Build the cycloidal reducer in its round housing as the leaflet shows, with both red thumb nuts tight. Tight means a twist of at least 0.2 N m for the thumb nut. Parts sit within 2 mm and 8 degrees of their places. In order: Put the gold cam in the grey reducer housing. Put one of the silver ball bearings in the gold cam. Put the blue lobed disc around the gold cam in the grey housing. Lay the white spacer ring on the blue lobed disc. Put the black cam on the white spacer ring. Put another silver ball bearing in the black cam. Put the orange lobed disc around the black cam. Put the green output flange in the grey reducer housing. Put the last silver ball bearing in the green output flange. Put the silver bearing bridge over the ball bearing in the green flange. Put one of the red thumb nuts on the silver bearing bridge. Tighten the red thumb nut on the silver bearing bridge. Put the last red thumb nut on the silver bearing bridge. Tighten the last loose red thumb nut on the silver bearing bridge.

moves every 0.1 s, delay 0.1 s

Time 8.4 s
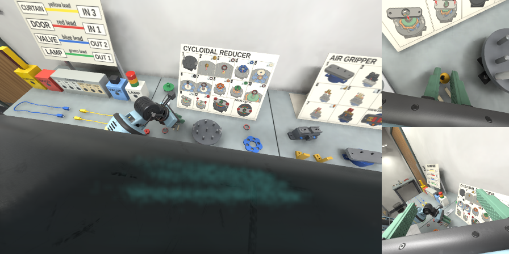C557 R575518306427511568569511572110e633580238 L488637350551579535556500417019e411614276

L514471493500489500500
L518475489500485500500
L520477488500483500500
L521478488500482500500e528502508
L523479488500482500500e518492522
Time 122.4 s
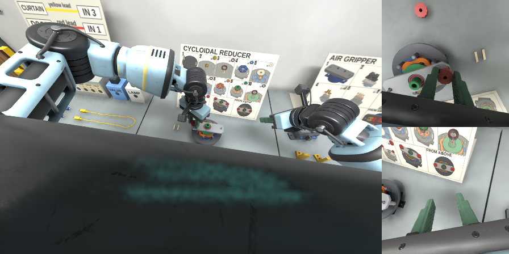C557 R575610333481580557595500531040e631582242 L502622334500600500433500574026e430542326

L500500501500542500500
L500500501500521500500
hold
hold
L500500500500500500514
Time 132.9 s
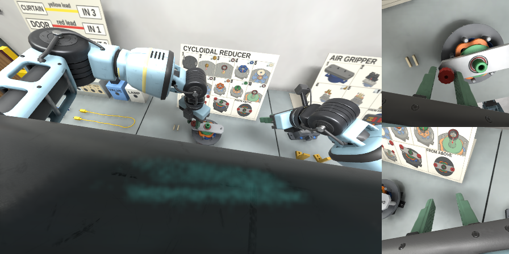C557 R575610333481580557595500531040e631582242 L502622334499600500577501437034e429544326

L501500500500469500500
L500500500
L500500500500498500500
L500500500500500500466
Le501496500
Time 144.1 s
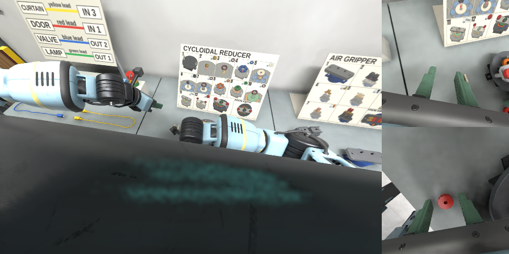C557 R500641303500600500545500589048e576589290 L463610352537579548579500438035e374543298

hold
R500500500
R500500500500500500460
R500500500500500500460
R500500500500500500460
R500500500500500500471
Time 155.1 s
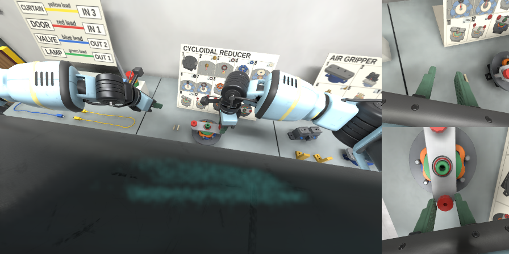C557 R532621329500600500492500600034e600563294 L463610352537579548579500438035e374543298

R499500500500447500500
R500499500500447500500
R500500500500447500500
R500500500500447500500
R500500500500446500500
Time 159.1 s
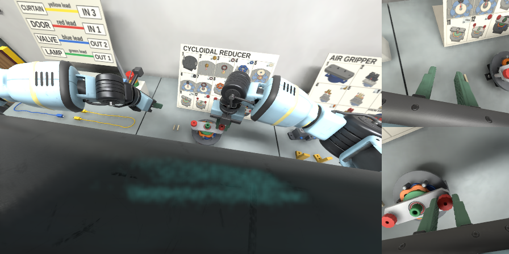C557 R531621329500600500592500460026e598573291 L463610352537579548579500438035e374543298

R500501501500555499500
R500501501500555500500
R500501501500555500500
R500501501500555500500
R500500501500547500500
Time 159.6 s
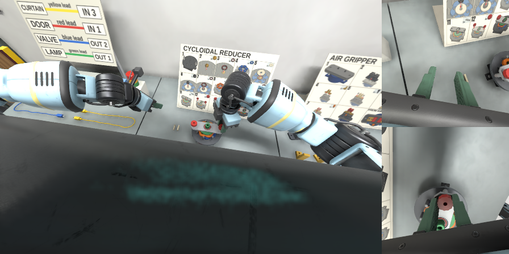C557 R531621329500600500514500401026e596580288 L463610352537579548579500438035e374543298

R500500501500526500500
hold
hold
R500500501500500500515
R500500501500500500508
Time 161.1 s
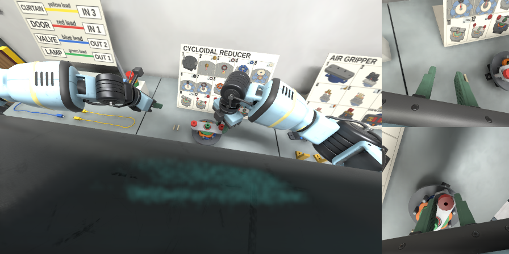C557 R531621329500600500557500418034e597577289 L463610352537579548579500438035e374543298

R500500500500445500500
R500500500500445500500
R500500499500445500500
R500500500500446501500
R500500500499445500500
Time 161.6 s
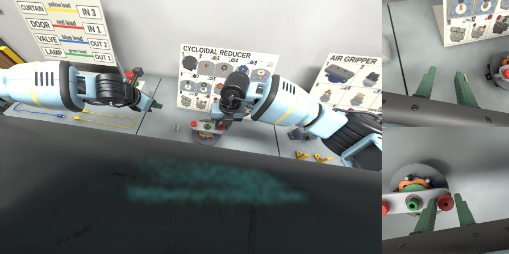C557 R531621328500600500600500506034e598571291 L463610352537579548579500438035e374543298

R500500500500445500500
R500500500500445500500
R500500500500445500500
R500499501500445500500
R500500500500445500500
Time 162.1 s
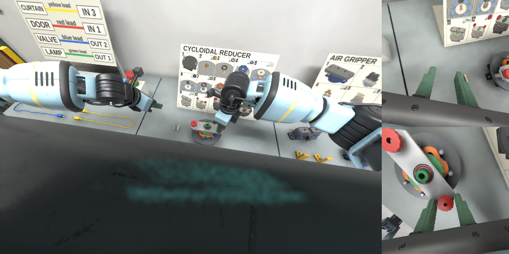C557 R531622328500600500547500588034e599565293 L463610352537579548579500438035e374543298

R500500500499445500500
R500500500499445500500
R500500501500445500500
R500500500500445500500
R500500500500446500500
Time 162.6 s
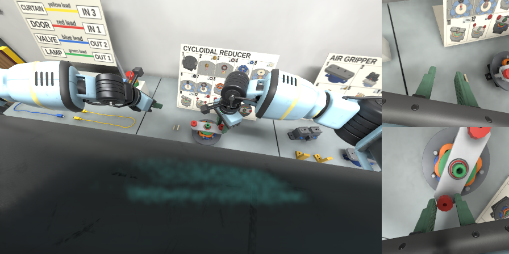C557 R531622329500600500458500591034e600561294 L463610352537579548579500438035e374543298

R500500500500446500500
R500500500500445500500
R500500499499445500500
R500500499499445500500
R500499500500445500500
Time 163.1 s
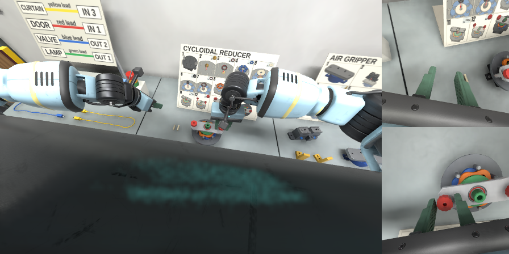C557 R531622329500600500401500512034e600557295 L463610352537579548579500438035e374543298

R500500500500446500500
R500500500500463500500
R500500500500485500500
hold
R500500500500500500466
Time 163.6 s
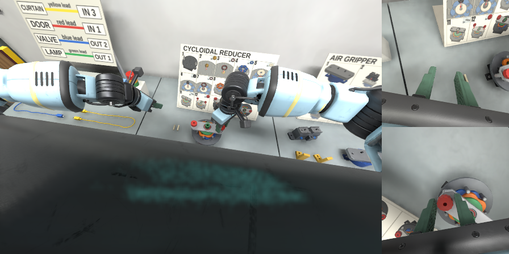C557 R531622329500600500425500434034e600555295 L463610352537579548579500438035e374543298

hold
R500500500
hold
R500500500500502500500
R500500500500519500500
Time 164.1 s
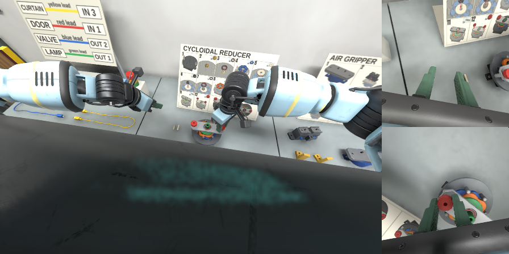C557 R531622329500600500425500434026e600555295 L463610352537579548579500438035e374543298

R500500500500540500500
R500500500500551500500
R500500500500554500500
R499500500500555500500e499503499
R499500500500555500500
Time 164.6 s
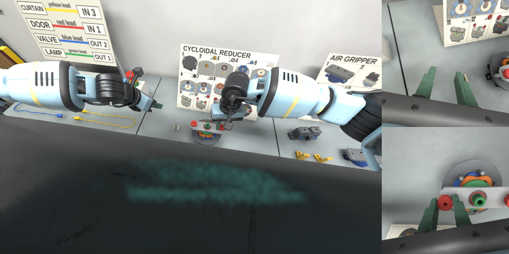C557 R532622329500600500400500497026e600557295 L463610352537579548579500438035e374543298

R499500500500554500500
R499500500500554500500
R500500500500555500500
R500500501500555500500
R500500501500555500500
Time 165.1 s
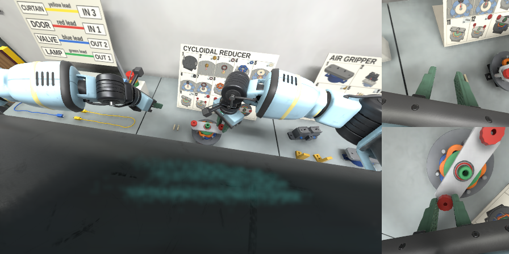C557 R532622329500600500445500583026e600560294 L463610352537579548579500438035e374543298

R500500501500555500500
R500501501500554500500
R500501501501554500500
R499501501501555500500
R499501501500555500500
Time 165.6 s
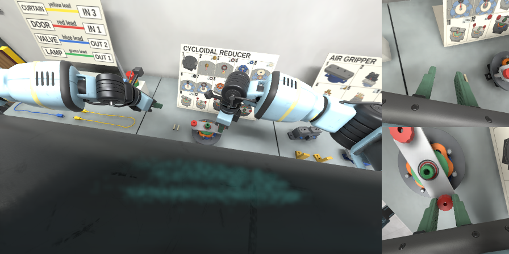C557 R532622329500600500550500586026e600565293 L463610352537579548579500438035e374543299

R500501501500555500500
R500501501500555500500
R500501501500554500500
R500501501500554499500
R500501501500555499500
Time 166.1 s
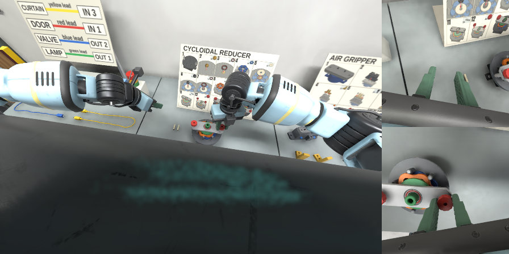C557 R531622329500600500600500503026e599570291 L463610352537579548579500438035e374543299

R500501501500555499500
R500501501500555499500
R500501501500555499500
R500501501500555500500
R500501500500554500500
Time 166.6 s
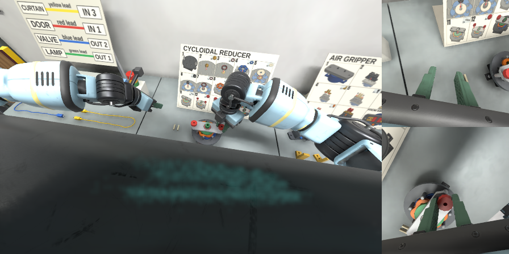C557 R531622329500600500563500422026e597576290 L463610352537579548579500438035e374543299

R500501501500554500500
R500501501500553500500
R500501501500537500500
R500501501500515500500
R500501501500503500500
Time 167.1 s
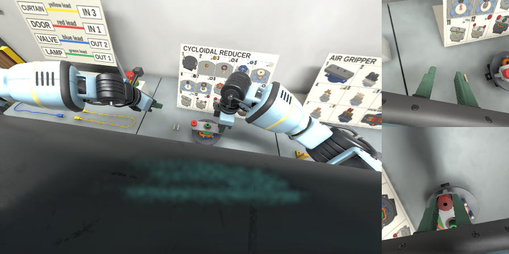C557 R531622329500600500475500403026e594583287 L463610352537579548579500438035e374543299

hold
R500501501500500500515
R500501501500499500508
hold
hold
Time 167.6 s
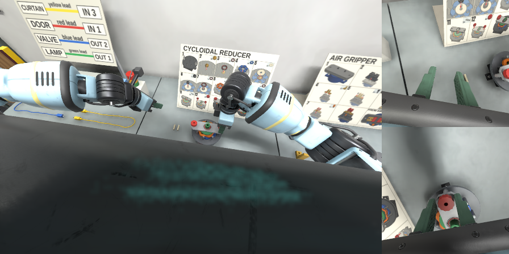C557 R531622329500600500474500403034e594583287 L463610352537579548579500438035e374543298

R501499499500499500500
R501500499500482500500
R500500500500460500500
R500500500500448500500
R500500500500445500500
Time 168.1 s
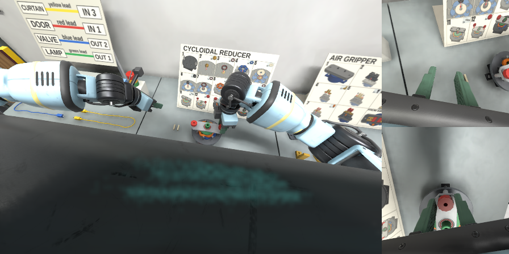C557 R531622329500600500513500401034e595581288 L463610352537579548579500438035e374543298

R500499500500445500500
R500499500500445500500
R500500500500445500500
R500500500500445500500
R500500500500445500500
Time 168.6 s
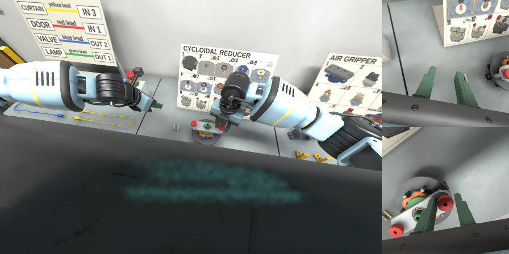C557 R531622329500600500591500460034e598574290 L463610352537579548579500438035e374543298

R500500500500445500500
R500500500500445500500
R500500500500445500500
R500500500500446500500
R499500500500446500500
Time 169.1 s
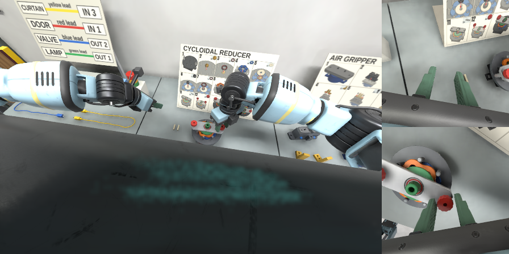C557 R532622329500600500582499557034e599568292 L463610352537579548579500438035e374543298

R499500500499445500500
R500500500499445500500
R500499500500445501500
R500500499500445500500
R500500500500445500500
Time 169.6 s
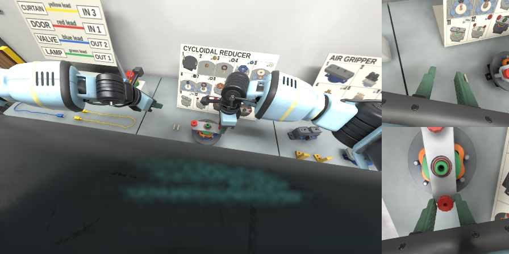C557 R531622329500600500495500600034e600563293 L463610352537579548579500438035e374543298

R500500501500445500500
R500500501500445500500
R500500500499445500500
R500500500499445500500
R500500501500445500500
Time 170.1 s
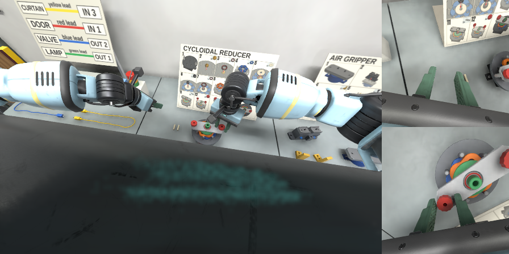C557 R531622329500600500417500556034e600559295 L463610352537579548579500438035e374543298

R500500500500445500500
R500500499500445500500
R500500500500445500500
R500500500500447500500
R500500500500463500500
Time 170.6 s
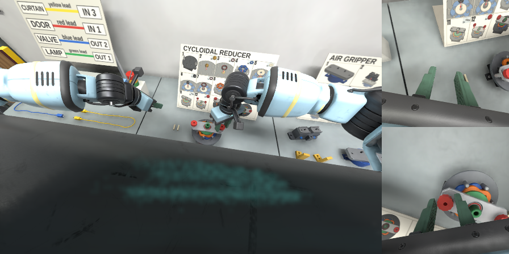C557 R531622329500600500414500450034e600556295 L463610352537579548579500438035e374543298

hold
R500500500500497500500
R500500500500500500466
hold
hold
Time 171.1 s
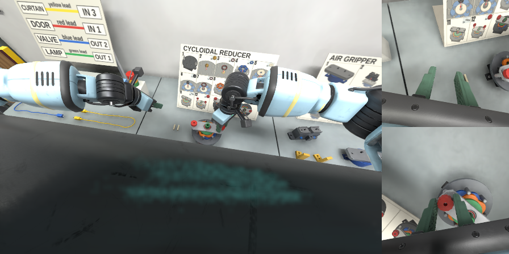C557 R531622329500600500428500431027e600555295 L463610352537579548579500438035e374543298

hold
R500500500500502500500
R500500500500519500500
R500500500500540500500
R500500500500551500500
R500501500500554500500e500503500
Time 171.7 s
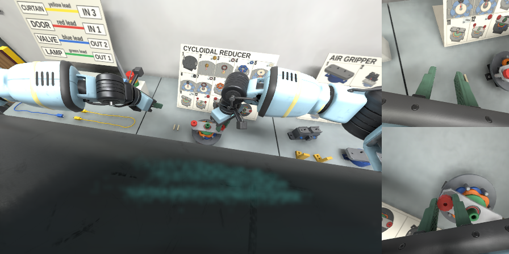C557 R531622329500600500416500447026e600556295 L463610352537579548579500438035e374543298

R500501500500555500500
R500501500500555500500
R500501500500555500500
R499500500500555500500
R499500500500555500500
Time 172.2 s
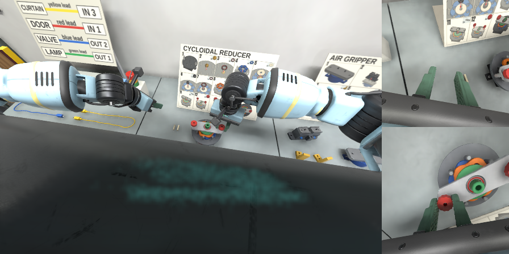C557 R532622329500600500414500552026e600559295 L463610352537579548579500438035e374543298

R499500500500555500500
R499500500500555500500
R499500500501555500500
R499500500501555500500
R499500500501555500500
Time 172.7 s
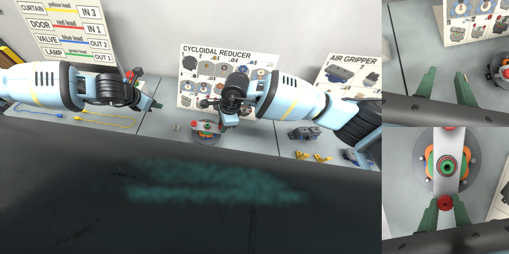C557 R532622328500600500500500600026e600563294 L463610352537579548579500438035e374543298

R499500501501555500500
R499500501501555500500
R499500501501555500500
R499500501500555500500
R499500501500555500500
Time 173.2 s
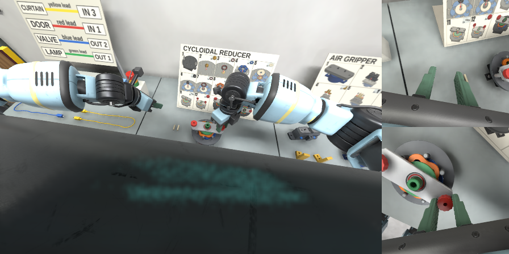C557 R531622328500600500579500561026e599568292 L463610352537579548579500438035e374543298

R500500501501555500500
R500500501501555499500
R500500501500555499500
R500500501500555500500
R500500501500555500500
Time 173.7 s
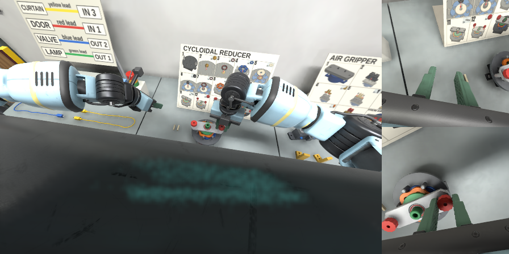C557 R531622328500600500593500464026e598574290 L463610352537579548579500438035e374543298

R500500501500555500500
R500500501500555500500
R500500501500555500500
R500500501500554500500e495509497
R500500501500537500500
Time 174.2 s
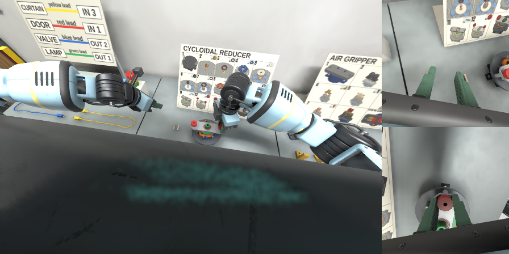C557 R531622329500600500508500400026e596581288 L463610352537579548579500438035e374543298

R500500501500515500500
hold
hold
R500500501500500500514
R500500501500500500508
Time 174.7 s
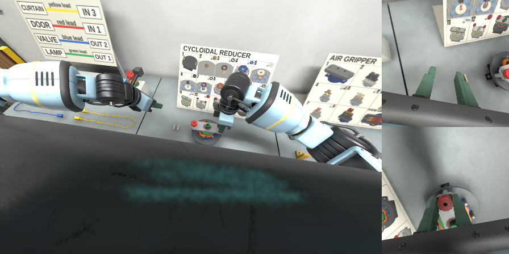C557 R531622329500600500475500403026e595582288 L463610352537579548579500438035e374543298

hold
hold
R500500500500491500500
R500500500500471500500
R500501500500455500500
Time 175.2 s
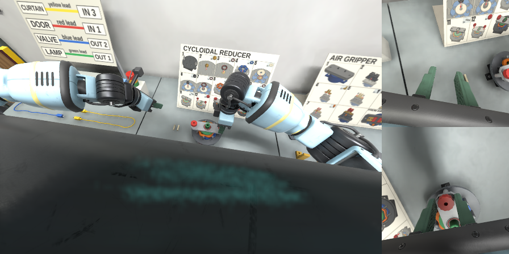C557 R531622329500600500476500403034e595582288 L463610352537579548579500438035e374543298

R501501500500448500500
R500500500500447500500
R500499500500448500500
R500500500500448500500
R500500499500447500500
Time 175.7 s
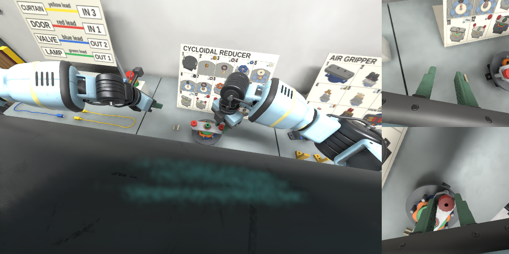C557 R531622329500600500565500424034e597575290 L463610352537579548579500438035e374543298

R500500499500447500500
R500499500500448501500
R500499500500448501500
R500500500500447500500
R500500500500447500500
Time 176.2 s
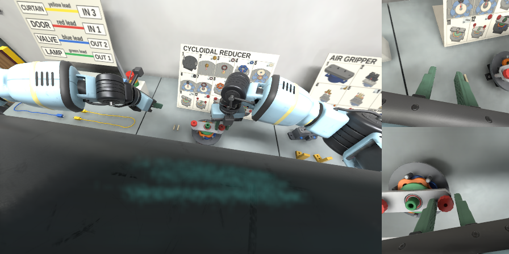C557 R531622329500600500599500511034e599570291 L463610352537579548579500438035e374543298

R500499500500447500500
R500499500500447500500
R500500500500447500500
R500500500500448500500
R500500500500448500500
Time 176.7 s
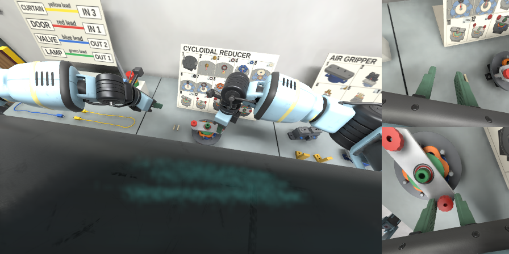C557 R531622329500600500546500589034e600565293 L463610352537579548579500438035e374543298

R500500500500447500500
R500500500500447500500
R500500500499447500500
R500500500500448500500
R500500500500456500500
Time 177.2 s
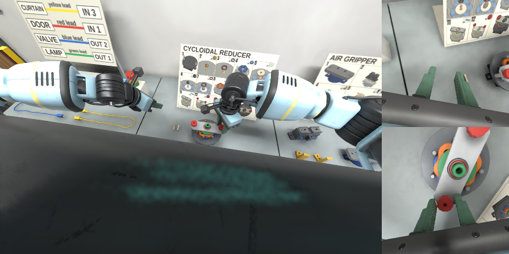C557 R531622329500600500452500587034e600561294 L463610352537579548579500438035e374543298

R500500500500475500500
hold
hold
R500500500500501500466
hold
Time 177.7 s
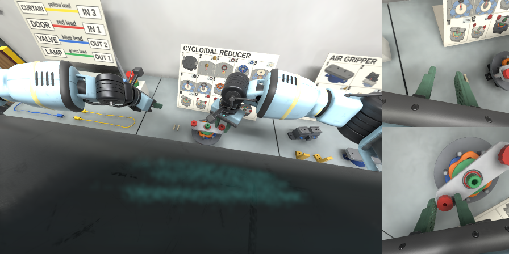C557 R531622329500600500420500561034e600559294 L463610352537579548579500438035e374543298

R499500501500500500500
hold
R499500500500508500500
R499500500500528500500
R499500500500546500500
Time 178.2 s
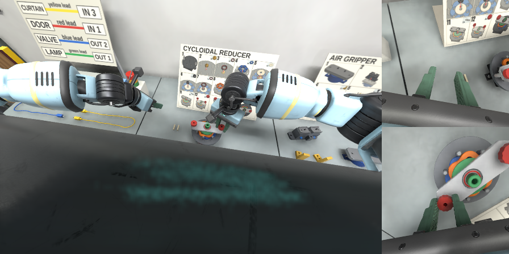C557 R532622329500600500421500562026e600559295 L463610352537579548579500438035e374543298

R500500500500553500500
R500500500500554500500
R500499500500554500500
R500499501500553500500
R500500501500553500500
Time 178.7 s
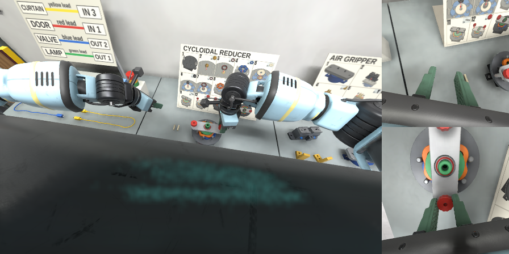C557 R532622328500600500505500600026e600563293 L463610352537579548579500438035e374543298

R500500501500553500500
R500500501500553500500
R500499501500553500500
R500499501500554500500e499506499
R500499501500554500500 Le501497501
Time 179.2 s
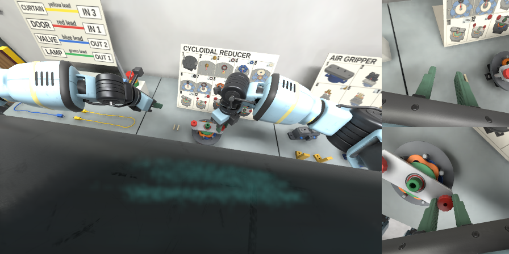C557 R531622329500600500586500551026e599568292 L463610352537579548579500438035e374543298

R500499501500553500500
R500499501500553500500
R500499501500554500500
R500499501500554500500
R500499500500554500500
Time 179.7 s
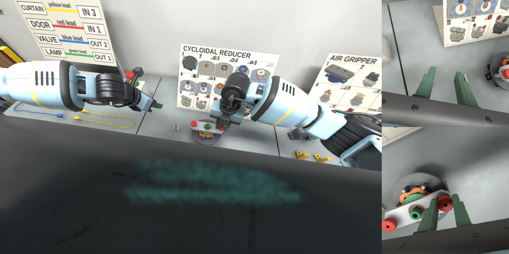C557 R531622329500600500590500456026e598573290 L463610352537579548579500438035e374542298

R499499500500554499500
R499500500500554500500
R499500500501546500500
R499500500500527500500
hold
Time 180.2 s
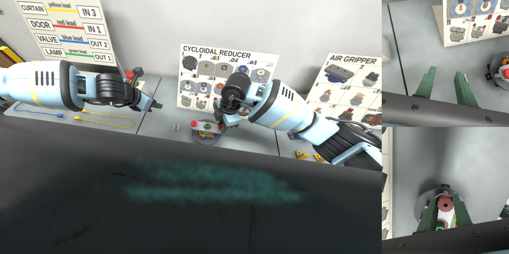C557 R532622329500600500518500402027e596579289 L463610352537579548579500438035e374542299

hold
R499500501500514500500
R499500501500525500500
R499500501501519500500
hold
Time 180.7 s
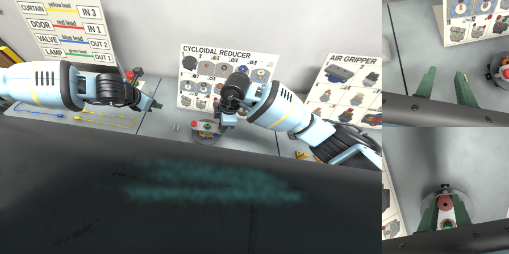C557 R531622329500600500492500400026e595580288 L463610352537579548579500438035e374542299

R501500501500502500500
hold
R501500501500501500515
R501500501500501500510
hold
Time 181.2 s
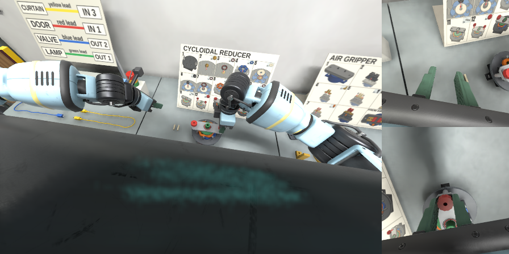C557 R531622329500600500487500401027e595581288 L463610352537579548579500438035e375542299

R500501500
hold
hold
hold
R500491500
R502481499
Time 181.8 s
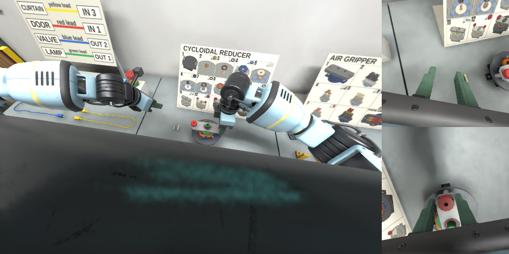C557 R531622329500600500486500401036e595581288 L463610352537579548579500438035e374542299

R510474493
R521474485e525483495
R530476479e536477490
R536479476e542472484
R537482474e540476479
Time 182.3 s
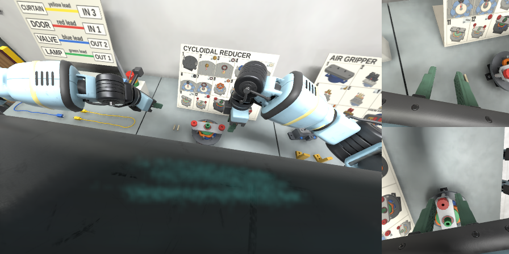C557 R539610324500600500486501401036e605573286 L463610352537579548579500438035e374542298

R534483475
R525488480
R516492487
R507496494
hold
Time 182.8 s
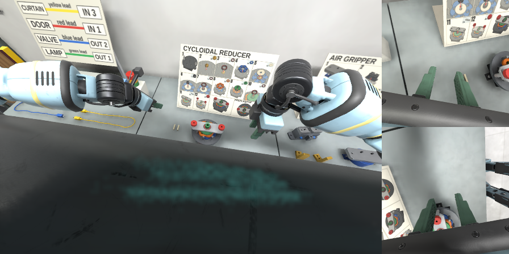C557 R554603313500600500486500401036e620566276 L463610352537579548579500438035e374542299

R500500500
hold
hold
hold
hold
